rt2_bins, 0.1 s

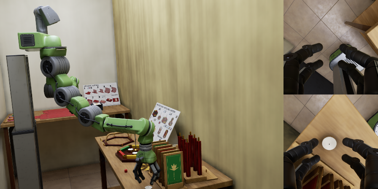R 440 -555 55, 0 0 -100, -72 69 1, 43, tips 19 -30 147, 18 30 146, -18 30 147, -18 -30 146. L 223 591 201, -1 0 -100, 71 -71 0, 30, tips 18 23 147, 18 -23 147, -18 -23 147, -18 23 147. Base. Camera 54 -1760 642, 30 94 -14, 95 -31 -6

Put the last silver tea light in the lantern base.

0 128 128 126 128 128 128 167 128 128 128 128 128 128 128 128 128 128 128 128 128 128 128 128 128 128 194 128 128 128 128 128 128 128 128 128 128 128 128 128 128 128
